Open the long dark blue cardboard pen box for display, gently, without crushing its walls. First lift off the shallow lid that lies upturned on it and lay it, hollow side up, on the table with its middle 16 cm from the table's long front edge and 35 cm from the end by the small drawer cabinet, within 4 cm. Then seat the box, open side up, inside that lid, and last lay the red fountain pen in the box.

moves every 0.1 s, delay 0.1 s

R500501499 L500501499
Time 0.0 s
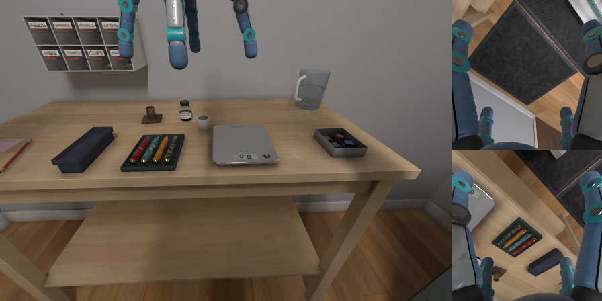C532 R489504314500600499400500496126t500427623i572500623m500572623r428500623e559466301 L376507294500600499600500504126t500573623i573500623m500427623r427500623e353466226 E498532

E510498
E534493
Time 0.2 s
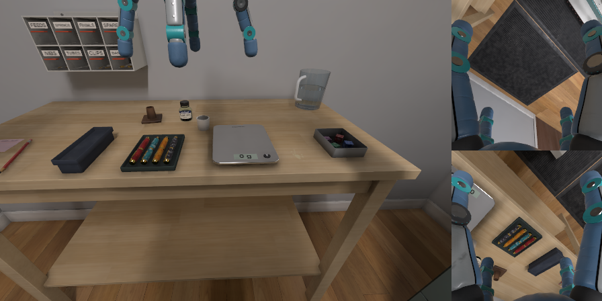C532 R490505314500600499400500497126t500427623i572500623m500572623r428500623e559466300 L377507294500600499600500503126t500573623i573500623m500427623r427500623e353466227 E498532

E563488
E580484
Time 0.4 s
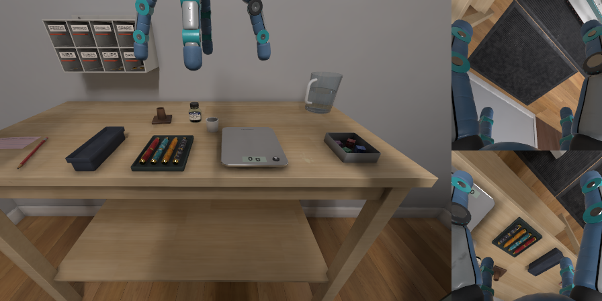C530 R503505314500600499401500512126t500427623i572500623m500572623r428500623e569467290 L388508312500600499599500488126t500573623i573500623m500427623r427500623e354466250 E507531

E576485
E551490
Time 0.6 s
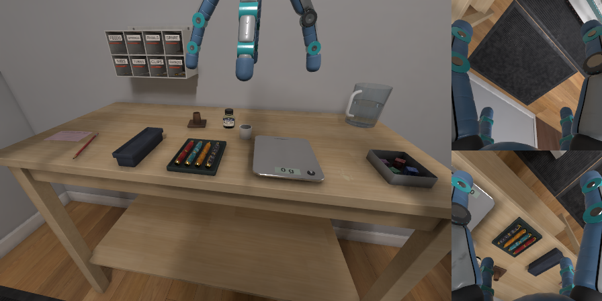C529 R515506313500600499403500526126t500427623i572500623m500572623r428500623e577467280 L400508327500600499597500475126t500573623i573500623m500427623r427500623e359467269 E515529

hold
hold
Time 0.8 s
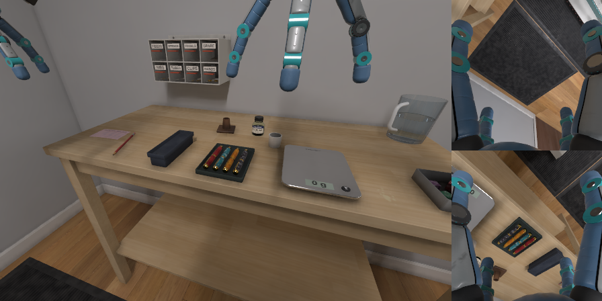C528 R521506311500600499406500533126t500427623i572500623m500572623r428500623e581468273 L409509334499600499594500467126t500573623i573500623m500427623r427500623e362467280 E519528

hold
hold
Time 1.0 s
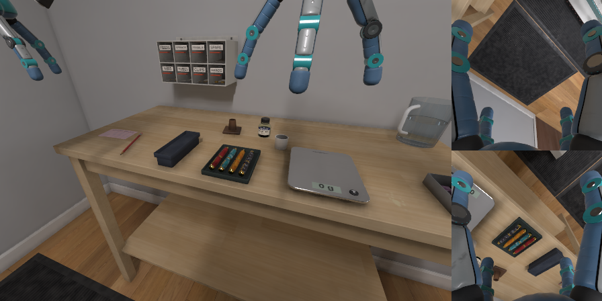C528 R522506311500600499406500534126t500427623i572500623m500572623r428500623e581468273 L410509335499600499594500466126t500573623i573500623m500427623r427500623e363467281 E520528

hold
hold
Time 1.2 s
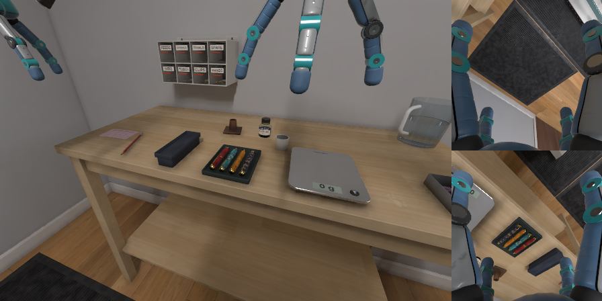C528 R522506311500600499406500534126t500427623i572500623m500572623r428500623e581468273 L410509335499600499594500466126t500573623i573500623m500427623r427500623e363467282 E520528

hold
R500506499e499508500 L500506499e500503500
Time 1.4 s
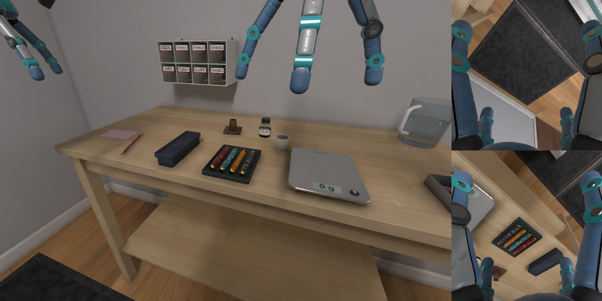C528 R522506311500600499406500534126t500427623i572500623m500572623r428500623e581468273 L410509335499600499594500466126t500573623i573500623m500427623r427500623e363467282 E520528

R500513499e499518501 L500513499e500508500
R500520500e499526501 L500520500e500512499
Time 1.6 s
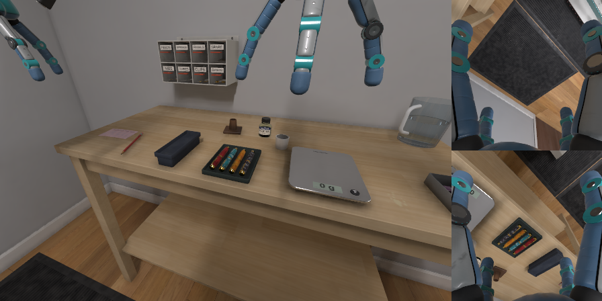C528 R522507311500600499406500534126t500427623i572500623m500572623r428500623e581469273 L410510335499600499594500466126t500573623i573500623m500427623r427500623e363466282 E520528

R500526500e498530501 L500526500e500516499
R500526499e499529501 L500526499e500518499
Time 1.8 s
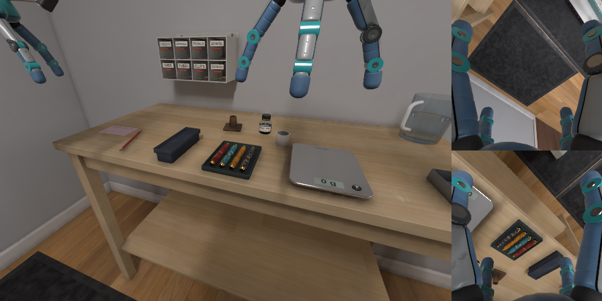C528 R522508311500600499406500534126t500427623i572500623m500572623r428500623e581472273 L410510335499600499594500466126t500573623i573500623m500427623r427500623e363466281 E520528

R499524499e499527501 L500524499e500519499
R499524499e499527501 L500524499e500520500
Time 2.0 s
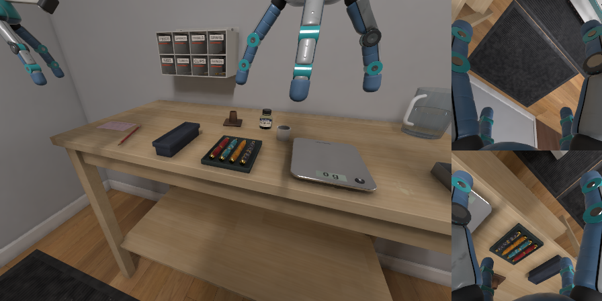C528 R522508311500600499406500534126t500427623i572500623m500572623r428500623e581473273 L410510335499600499594500466126t500573623i573500623m500427623r427500623e363466281 E520528

R500523499e499526501 L500523500e500518500
R500520499e499522501 L499520500e500516500
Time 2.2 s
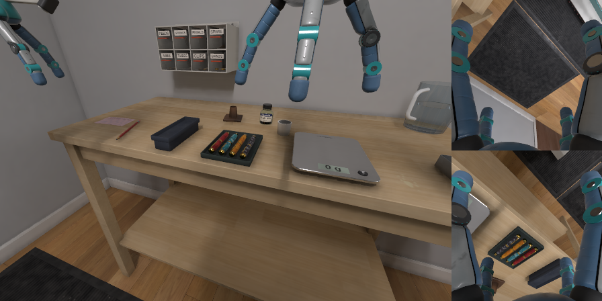C528 R522508311500600499406500534126t500427623i572500623m500572623r428500623e581474273 L410511335499600499594500466126t500573623i573500623m500427623r427500623e363464281 E520528

R500518499e499519501 L500518499e500514499
R500519500e499521501 L500519499e500514499
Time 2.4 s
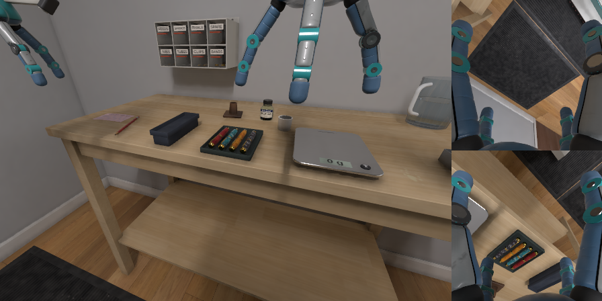C528 R522508311500600499406500534126t500427623i572500623m500572623r428500623e580476273 L410511335500600499594500466126t500573623i573500623m500427623r427500623e363465281 E520528

R500521500e499522501 L500520499e501516500
R500521499e499523502 L499521499e500515499
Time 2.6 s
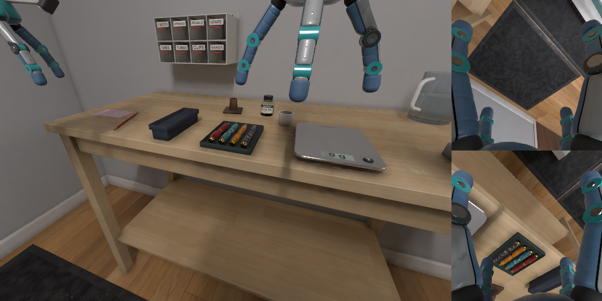C528 R522508311500600499406500534126t500427623i572500623m500572623r428500623e580476274 L410510335499600499594500466126t500573623i573500623m500427623r427500623e363464281 E520528

R499519499e499523502 L499519499e500515499
R499513499e498519502 L500513499e501512500
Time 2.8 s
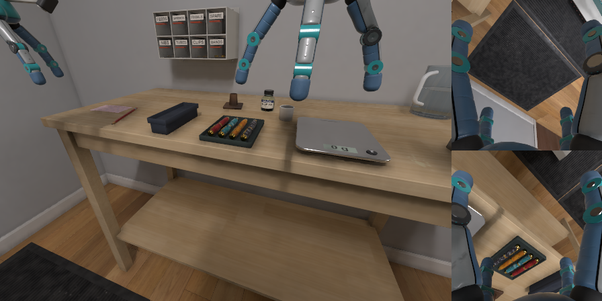C528 R522507311500600499406500534126t500427623i572500623m500572623r428500623e580477274 L410510335499600499594500466126t500573623i573500623m500427623r427500623e363463280 E520528

Re498511501
hold
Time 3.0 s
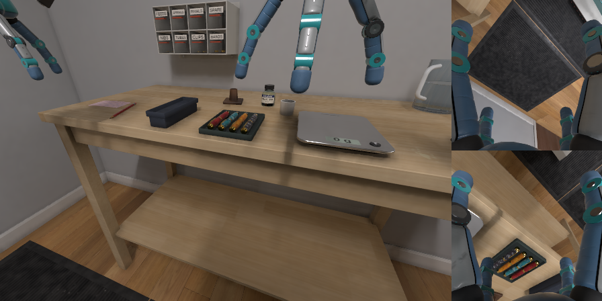C528 R522505311500600499406500534126t500427623i572500623m500572623r428500623e579477274 L410508335499600499594500466126t500573623i573500623m500427623r427500623e363461280 E520528

hold
hold
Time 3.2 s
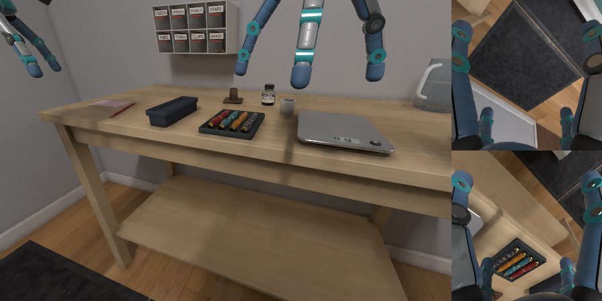C528 R522505311500600499406500534126t500427623i572500623m500572623r428500623e579477274 L410508335499600499594500466126t500573623i573500623m500427623r427500623e363461280 E520528

hold
L508503507501506500500t500495500i495500500m500505500r505500500
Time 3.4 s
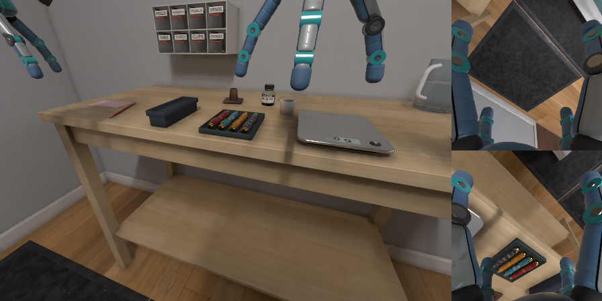C528 R522506311500600499406500534126t500427623i572500623m500572623r428500623e579477274 L410508335499600499594500466126t500573623i573500623m500427623r427500623e363462280 E520528

L518503515501511500500t500488500i488500500m500512500r512500500
L528504524501514500500t500488500i488500500m500512500r512500500e520527535
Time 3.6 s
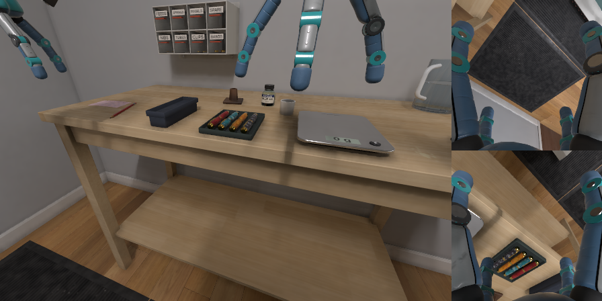C528 R522505311500600499406500534126t500427623i572500623m500572623r428500623e579477274 L415508340500600500590500456116t500565624i565500624m500435624r435500624e365468286 E520528

L535503529501515500500t500490500i489500500m500511500r511500500e527517540
L540501532501516500500t500493500i496500500m500504500r504500500e533509540
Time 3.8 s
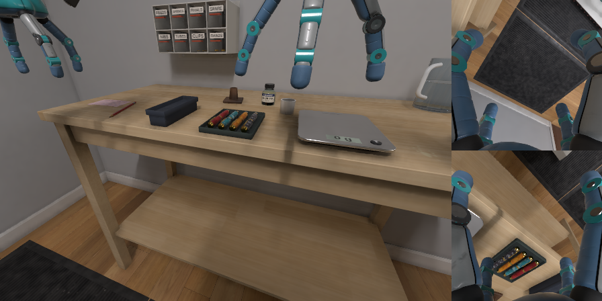C528 R522505311500600499406500534126t500427623i572500623m500572623r428500623e579477274 L421508345500600500585500448107t500560623i560500623m500440623r440500623e371471294 E520528

L543502535502517500500t500495500i496500500m500504500r504500500e538504539
L543503535502517500500t500503500i497500500m500503500r503500500e540501535
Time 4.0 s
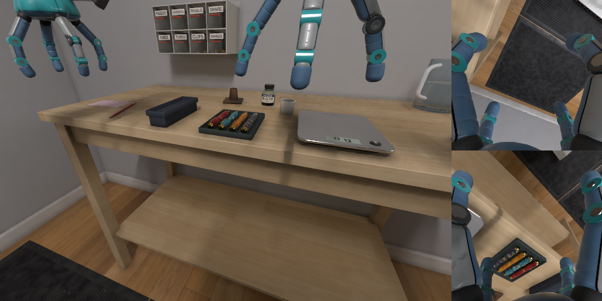C528 R522506311500600499406500534126t500427623i572500623m500572623r428500623e579477274 L431508353500600501578501437101t500556624i558500623m500442623r442500623e380473303 E520528

L542503535502517499500t500504500i493500500m500507500r507500500e542498532
L542505535502517499500t500499500i498500500m500502500r502500500
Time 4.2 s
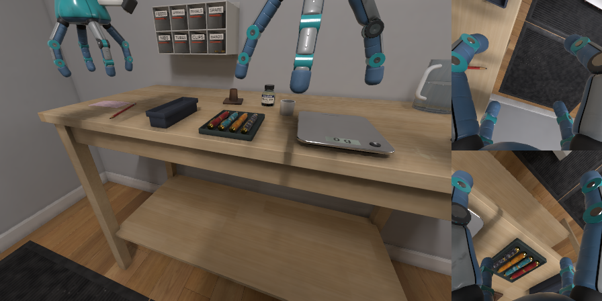C528 R522506311500600499406500534126t500427623i572500623m500572623r428500623e579477274 L440509361500600502569501428101t500559624i556500623m500444623r444500623e389473310 E520528

L541509534502517500500t500497500i497500500m500503500r503500500
L538517532502516500500t500494500i495500500m500505500r505500500
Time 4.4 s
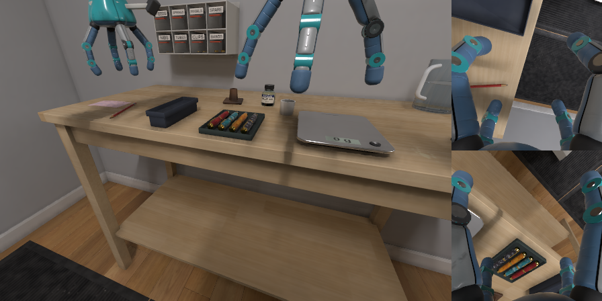C528 R522506311500600499406500534126t500427623i572500623m500572623r428500623e579477274 L451511370501600503557502418097t500556624i554500623m500446623r446500623e399474316 E520528

L533525527502514500500t500499500i499500500m500501500r501500500
L521530518502512499500t500499500i502500500m500498500r498500500
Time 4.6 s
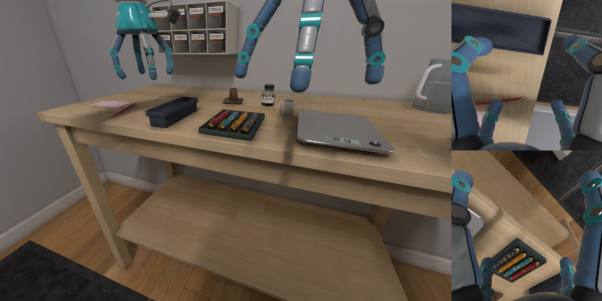C528 R522506311500600499406500534126t500427623i572500623m500572623r428500623e579477274 L457515375501600504550503413093t500555624i551500623m500449623r449500623e408476320 E520528

L509530508502509499500
L502520502
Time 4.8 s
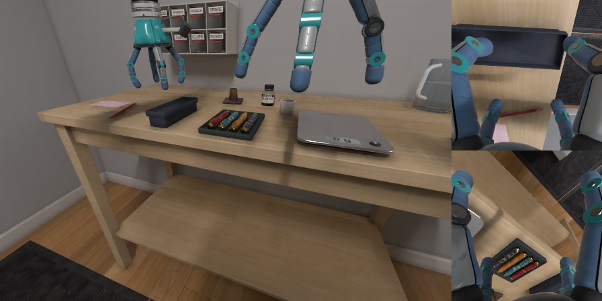C528 R522506311500600499406500534126t500427623i572500623m500572623r428500623e579477274 L459521377502600505543503410095t500555624i554500624m500446624r446500624e411478320 E520528

hold
hold
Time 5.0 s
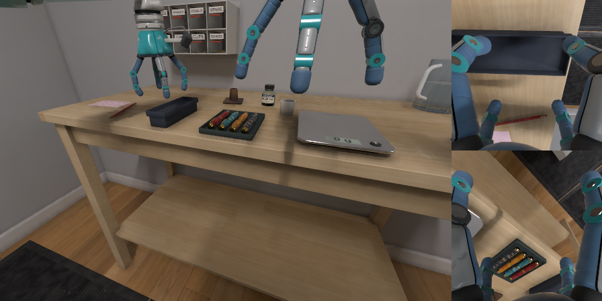C528 R522506311500600499406500534126t500427623i572500623m500572623r428500623e579477274 L459522377502600505543504410096t500555624i555500623m500445623r445500623e411479320 E520528

L499502499500500500500
hold
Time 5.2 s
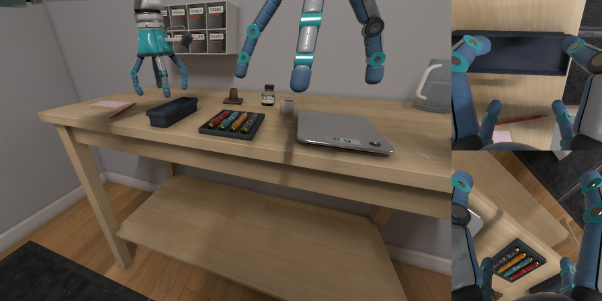C528 R522506311500600499406500534126t500427623i572500623m500572623r428500623e579477274 L459522377502600505542504410096t500555624i555500623m500445623r445500623e411479320 E520528

L500504498
L502510497
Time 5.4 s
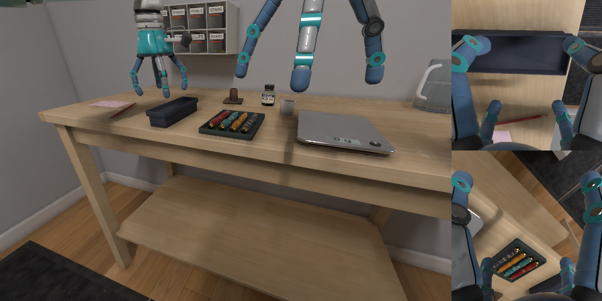C528 R522506311500600499406500534126t500427623i572500623m500572623r428500623e579477274 L459523377502600505543504410096t500555624i555500623m500445623r445500623e411479320 E520528

L504517497500501500500
L503523497
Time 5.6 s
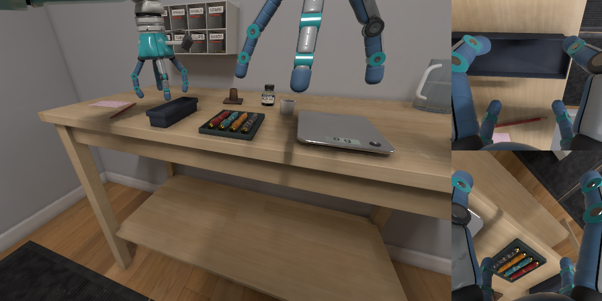C528 R522506311500600499406500534126t500427623i572500623m500572623r428500623e579477274 L460526376502600505542504409096t500555624i555500623m500445623r445500623e411481320 E520528

L502525497
L500521498
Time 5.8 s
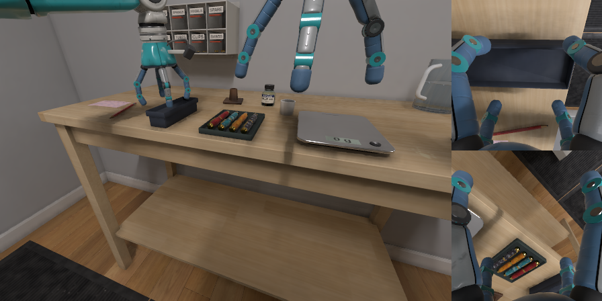C528 R522506311500600499406500534126t500427623i572500623m500572623r428500623e579477274 L461532376502600505542503409096t500555624i555500623m500445623r445500623e411483320 E520528

L499516499
hold
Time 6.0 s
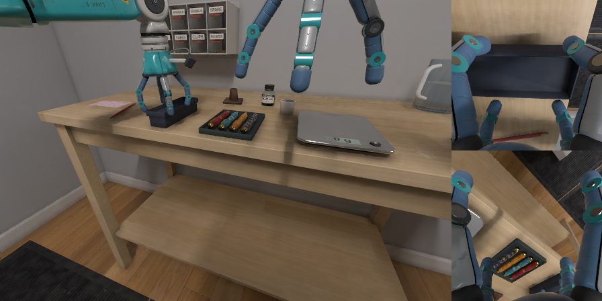C528 R522506311500600499406500534126t500427623i572500623m500572623r428500623e579477274 L461534376502600505542504409096t500555624i555500623m500445623r445500623e411485320 E520528

L500504499
hold
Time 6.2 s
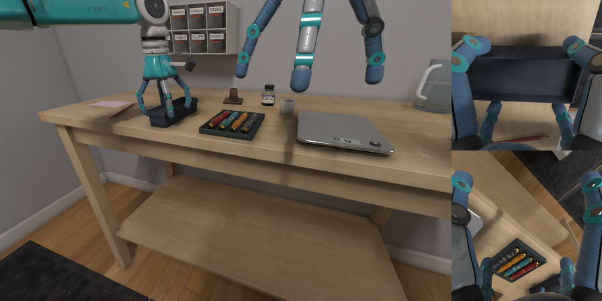C528 R522506311500600499406500534126t500427623i572500623m500572623r428500623e579477274 L461534376502600505542504409096t500555624i555500623m500445623r445500623e411485320 E520528

hold
hold
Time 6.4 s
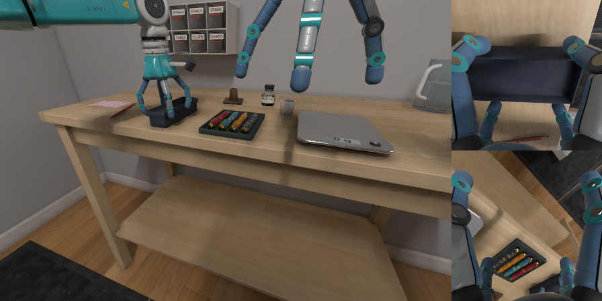C528 R522506311500600499406500534126t500427623i572500623m500572623r428500623e579477274 L461534376502600505542504409096t500555624i555500623m500445623r445500623e411485320 E520528

hold
L500503499
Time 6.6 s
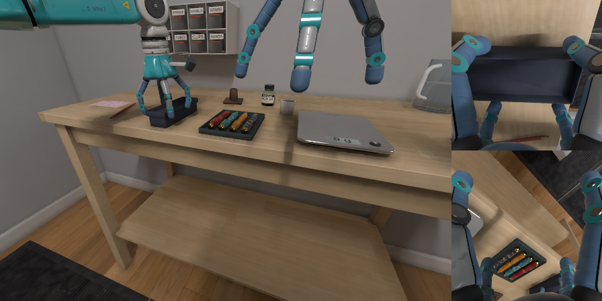C528 R522506311500600499406500534126t500427623i572500623m500572623r428500623e579477274 L461534376502600505542503409096t500555624i555500623m500445623r445500623e411485320 E520528

L499504498
hold
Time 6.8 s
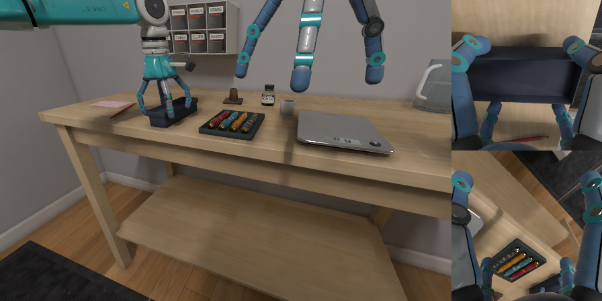C528 R522506311500600499406500534126t500427623i572500623m500572623r428500623e579477274 L461535376502600505542503409096t500555624i555500623m500445623r445500623e411485320 E520528

hold
hold
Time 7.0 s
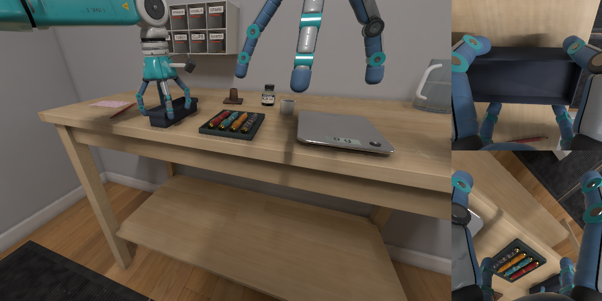C528 R522506311500600499406500534126t500427623i572500623m500572623r428500623e579477274 L461535375502600505542503409096t500555624i555500623m500445623r445500623e410485319 E520528

L500502500t500494500i496500500m500504500r504500500
hold
